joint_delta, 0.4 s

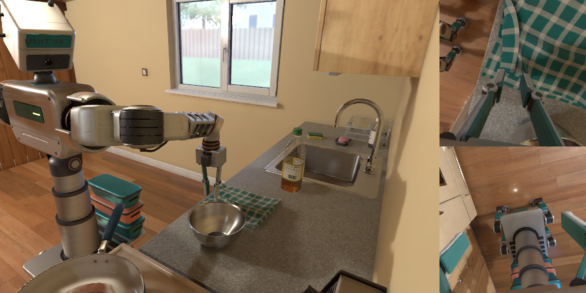R joints 123 9 -101 98 -87 97 -125, 419 17 1143, 0 0 -100, 0 -100 0, 144. L joints 121 66 70 123 58 91 -30, -180 609 977, 0 2 -100, -14 99 2, 27. Torso joints 329. Camera 565 1110 1499, -79 -50 -35, -54 84 1

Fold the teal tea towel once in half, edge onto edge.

R500500500500500500500501 L505520554506575438484499
